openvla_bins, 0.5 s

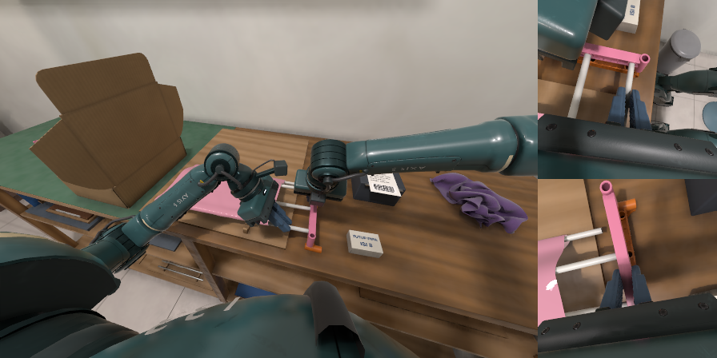R 127 54 503, 11 41 91, 97 16 -19, 15. L 39 108 431, 62 68 39, -26 64 -72, 8. Base. Head 15 42. Camera 431, 0 -74 -67

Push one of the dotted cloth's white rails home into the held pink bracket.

128 128 128 128 128 128 0 129 128 128 128 128 128 0 128 128 128 128 128
